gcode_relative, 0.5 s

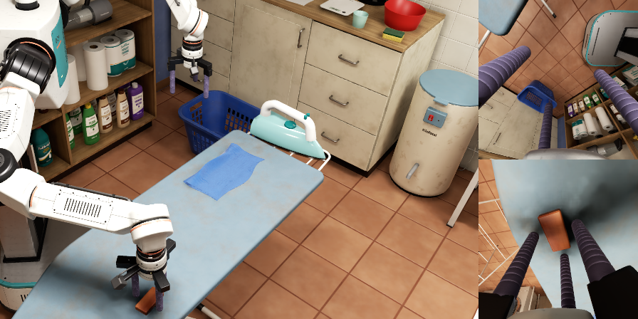R 414 -793 897, 0 0 -100, -99 14 0, 64. L 550 -40 1013, 0 0 -100, -97 -24 0, 116. Camera 438 -1563 1950, 15 76 -63, 99 -13 8

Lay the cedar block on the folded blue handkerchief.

T1 G91 G1 X0.0 Y-0.2 Z-2.9 A0.0 B0.0 C0.0 S28.1
